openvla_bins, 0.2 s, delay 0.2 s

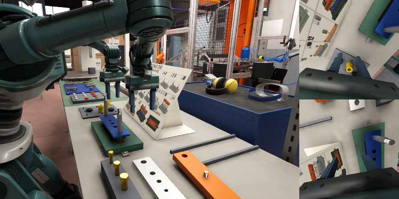R -26 31 704, -1 97 26, -90 10 -43, 67. L -179 -18 940, -2 97 25, -75 16 -64, 39. Base. Camera 337, 1 -97 -25

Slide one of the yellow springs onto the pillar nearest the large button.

157 131 106 128 128 128 155 128 128 128 128 128 128 92 128 128 128
